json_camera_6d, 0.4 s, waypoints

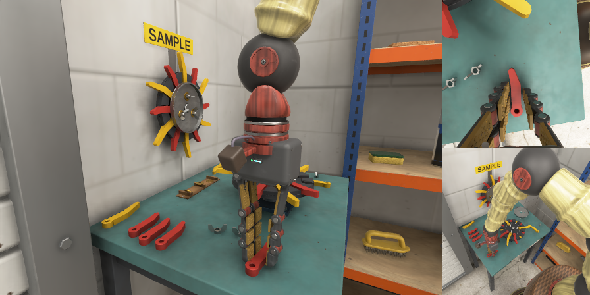R 65 161 378, 1 98 21, 79 12 -60, 22. Base. Camera 260, 0 -98 -21
{"arm": {"position": [0.065, 0.161, 0.378], "rotation": [0.608, -0.170, 0.775, 0.794, 0.122, -0.596], "gripper": 0.022}, "base": [0.000, 0.000, 0.000]}

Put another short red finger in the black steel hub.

{"arm": {"position": [0.065, 0.160, 0.378], "rotation": [0.609, -0.169, 0.775, 0.794, 0.124, -0.596], "gripper": 0.010}, "base": [0.000, 0.000, 0.000]}
